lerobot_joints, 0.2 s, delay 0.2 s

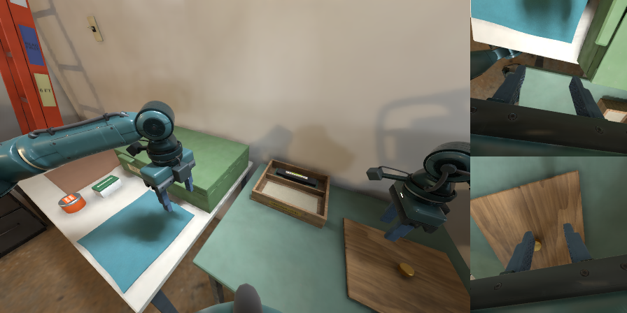R joints 73 81 -71 118 -92 93 -30, 370 -373 107, 1 0 -100, 91 -41 1, 44. L joints 90 47 -78 117 96 -101 -45, 390 170 163, 0 0 -100, 90 -43 0, 65. Torso joints 256. Base. Camera 118 5 482, 82 5 -56, 6 -100 0
{"right_j1.pos": 73.3, "right_j2.pos": 81.4, "right_j3.pos": -71.0, "right_j4.pos": 117.9, "right_j5.pos": -91.5, "right_j6.pos": 93.0, "right_j7.pos": -29.6, "right_grip.pos": 40, "left_j1.pos": 89.9, "left_j2.pos": 46.9, "left_j3.pos": -78.1, "left_j4.pos": 117.4, "left_j5.pos": 95.6, "left_j6.pos": -100.5, "left_j7.pos": -44.6, "left_grip.pos": 59, "t1.pos": 255.7, "forward.pos": 0.0, "left.pos": 0.0, "turn_left.pos": 0.0}

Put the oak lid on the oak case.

{"right_j1.pos": 68.0, "right_j2.pos": 95.9, "right_j3.pos": -73.9, "right_j4.pos": 125.7, "right_j5.pos": -91.8, "right_j6.pos": 84.2, "right_j7.pos": -35.9, "right_grip.pos": 40, "left_j1.pos": 89.9, "left_j2.pos": 46.9, "left_j3.pos": -78.1, "left_j4.pos": 117.4, "left_j5.pos": 95.6, "left_j6.pos": -100.5, "left_j7.pos": -44.6, "left_grip.pos": 59, "t1.pos": 255.6, "forward.pos": -0.2, "left.pos": 0.0, "turn_left.pos": 0.0}
